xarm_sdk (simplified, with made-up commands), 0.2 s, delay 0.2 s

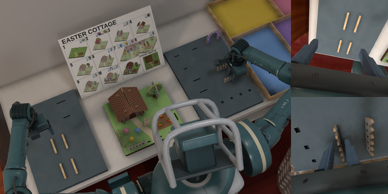R 451 -437 51, 0 0 -100, 100 0 0, 24. L 451 419 216, 0 0 -100, 1 -100 0, 90. Base. Camera -272 242 1614, 45 -16 -88, -41 -91 -4
right.set_servo_cartesian([451.5, -436.6, 51.2, 180.0, 0.0, 89.9])
right.set_gripper_position(184)
left.set_servo_cartesian([450.6, 419.4, 216.4, 180.0, -0.1, 0.3])
left.set_gripper_position(694)
base.move(0.0, 0.0, 0.0)

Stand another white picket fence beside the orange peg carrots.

right.set_servo_cartesian([450.8, -436.5, 39.1, 179.9, 0.0, 89.9])
base.move(0.1, 0.0, 0.0)
